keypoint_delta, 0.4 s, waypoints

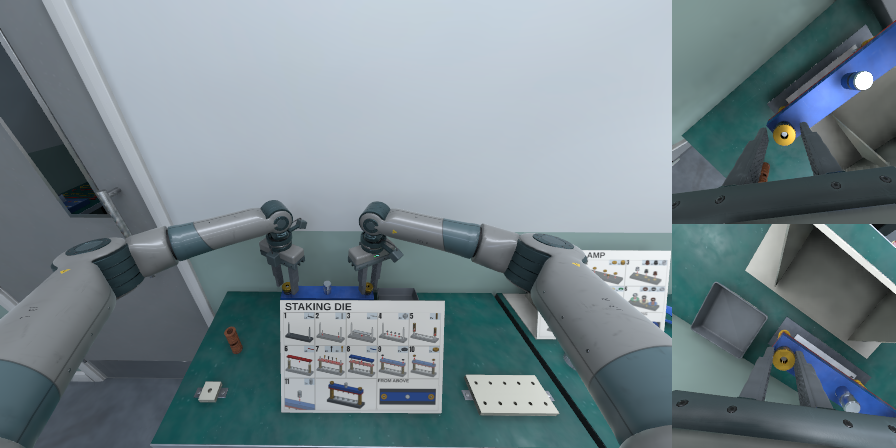R 101 572 507, 0 100 1, -90 1 -44, 33. L -155 572 511, 0 100 0, 86 0 -51, 51. Base. Camera 1554, 0 55 84, 100 0 0

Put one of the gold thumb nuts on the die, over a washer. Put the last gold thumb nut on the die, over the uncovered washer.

R501503499497500497505500501 L501499500502501505497501495 B500500500
